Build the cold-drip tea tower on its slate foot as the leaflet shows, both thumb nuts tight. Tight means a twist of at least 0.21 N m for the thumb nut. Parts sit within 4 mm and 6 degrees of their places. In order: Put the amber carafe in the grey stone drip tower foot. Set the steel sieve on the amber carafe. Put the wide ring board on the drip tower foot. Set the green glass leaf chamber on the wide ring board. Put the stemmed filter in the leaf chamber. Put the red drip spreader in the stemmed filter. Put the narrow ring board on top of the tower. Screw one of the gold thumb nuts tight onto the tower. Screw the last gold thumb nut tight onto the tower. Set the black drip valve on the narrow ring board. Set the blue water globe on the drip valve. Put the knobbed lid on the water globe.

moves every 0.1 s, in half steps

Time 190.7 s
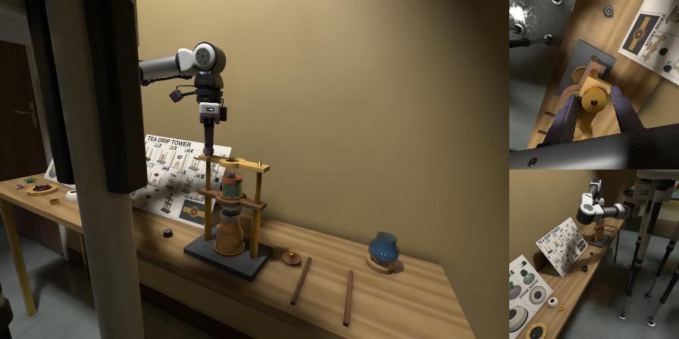C516 R472537407499600500476500597043e385496424

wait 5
R500500500500500500493
hold
hold
R500500500500500500504
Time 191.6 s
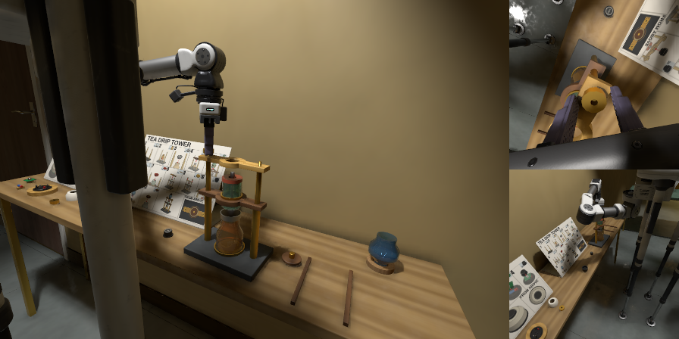C516 R472537407500600500477500597037e385496424

hold
R500500500500500500493
hold
hold
R500500500500500500504
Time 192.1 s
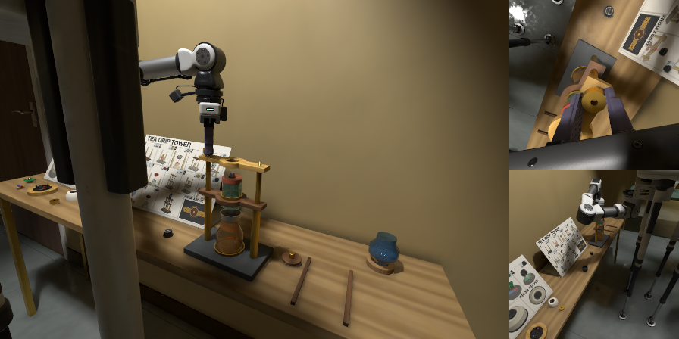C516 R472537407500600500477500597029e385496424

R500500500500500500493
hold
hold
hold
